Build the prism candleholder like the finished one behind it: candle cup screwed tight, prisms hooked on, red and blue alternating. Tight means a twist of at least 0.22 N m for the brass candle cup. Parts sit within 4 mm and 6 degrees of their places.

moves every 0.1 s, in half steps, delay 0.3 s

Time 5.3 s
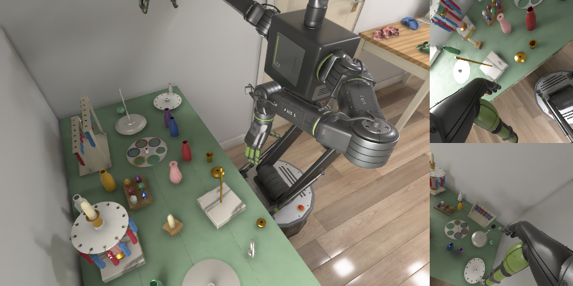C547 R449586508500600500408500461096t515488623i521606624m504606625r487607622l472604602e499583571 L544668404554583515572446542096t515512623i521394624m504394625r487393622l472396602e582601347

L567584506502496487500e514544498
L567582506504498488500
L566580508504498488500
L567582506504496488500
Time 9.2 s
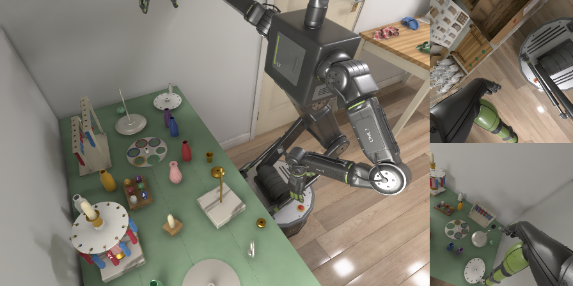C547 R449585508500600500408500461096t515488623i521606624m504606625r487607622l472604602e498583571 L595733409574562525550424541096t515512623i521394624m504394625r487393622l472396602e623651359

Le539528545
Le539528552
L503498500e537530558
Le536532563
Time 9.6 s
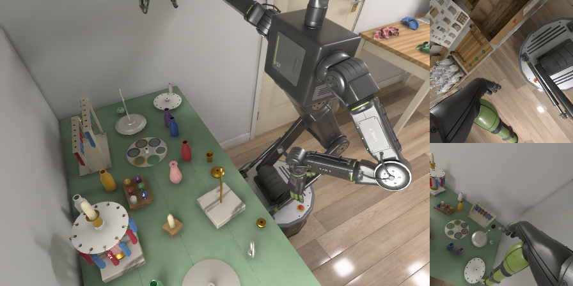C547 R449586508500600500408500461096t515488623i521606624m504606625r487607622l472604602e498583571 L595733409574562525550424541096t515512623i521394624m504394625r487393622l472396602e631656367

Le532534569
Le527532576
L500500500498500499500e522532580
L503500500e517530583
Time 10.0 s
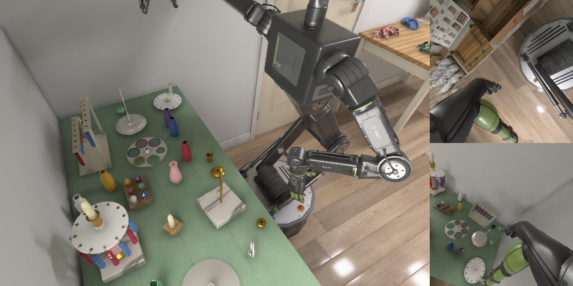C547 R449586508500600500408500461096t515488623i521606624m504606625r487607622l472604602e498584571 L595733409574562525550424541096t515512623i521394624m504394625r487393622l472396602e640662379

Le511522564
hold
hold
hold
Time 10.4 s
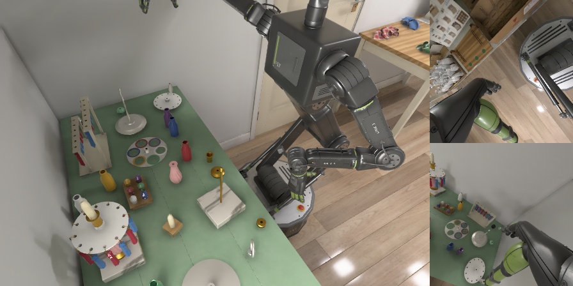C547 R449585508500600499408500461096t515488623i521606624m504606625r487607622l472604602e498583571 L595733409574562525550424542096t515512623i521394624m504394625r487393622l472396602e645669396

hold
B502500507
B505501521
B510502538
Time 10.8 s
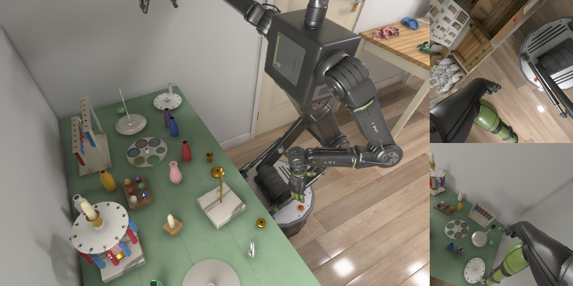C547 R449585508500600499408500461096t515488623i521606624m504606625r487607622l472604602e498583571 L595733409574562525550424542096t515512623i521394624m504394625r487393622l472396602e646670400

B513504551
B516504561
B517504566
B517504566
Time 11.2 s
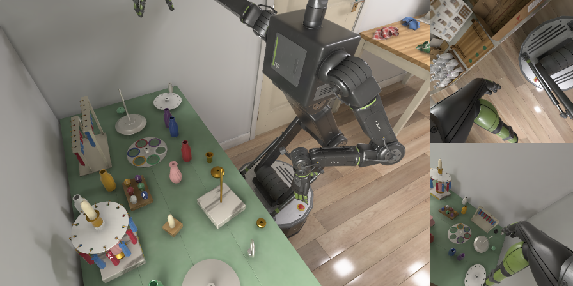C547 R446585496500600499411499454096t515488623i521606624m504606625r487607622l472604602e491583564 L598733408572563531546424546096t515512623i521394624m504394625r487393622l472396602e649670402

B515504560
B512504549
B509503536
B505501520
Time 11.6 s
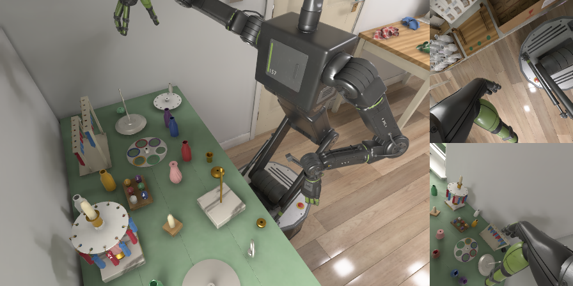C547 R438586462500600500422500437096t515488623i521606624m504606625r487607622l472604602e471583539 L606733407565562544536424554096t515512623i521394624m504394625r487393622l472396602e656670411

hold
L500498503500500500500
hold
hold
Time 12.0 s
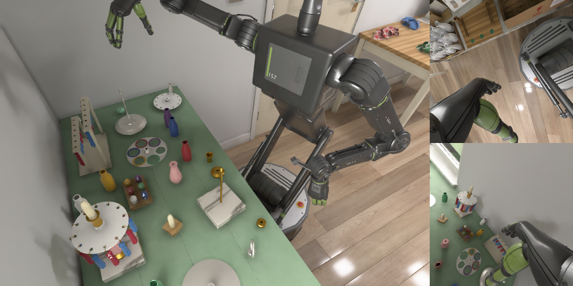C547 R438586445500600500429500430096t515488623i521606624m504606625r487607622l472604602e461583523 L610733406560562550531424557096t515512623i521394624m504394625r487393622l472396602e661670416

hold
hold
hold
hold
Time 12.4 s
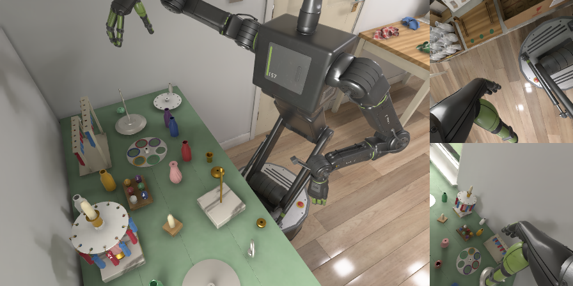C547 R438585447500600499428500430096t515488623i521606624m504606625r487607622l472604602e461583523 L610733407560562550531424557096t515512623i521394624m504394625r487393622l472396602e660670416

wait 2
R502498497498500499500
R503500492497502498500
R504502488492504497500
R506502485489506495500
